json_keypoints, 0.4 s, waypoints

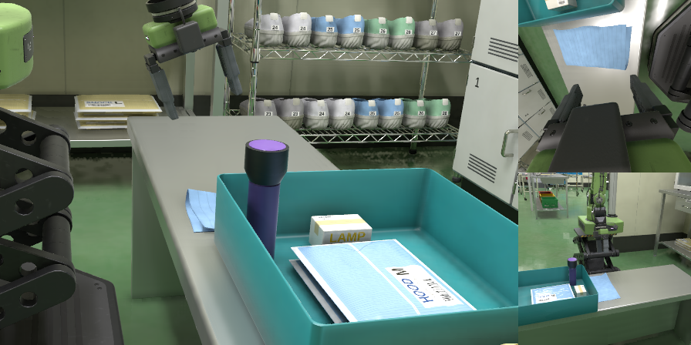R 375 -61 175, 35 0 -94, -94 -8 -34, 90. Camera 175 -1013 400, 28 90 -33, 96 -27 7
{"arm": {"points": [333.9, -61.0, 287.8, 426.7, -56.5, 194.2, 323.9, -65.8, 156.3]}}

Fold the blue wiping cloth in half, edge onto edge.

{"arm": {"points": [335.6, -60.3, 288.7, 428.1, -55.4, 194.7, 325.1, -65.1, 157.2]}}
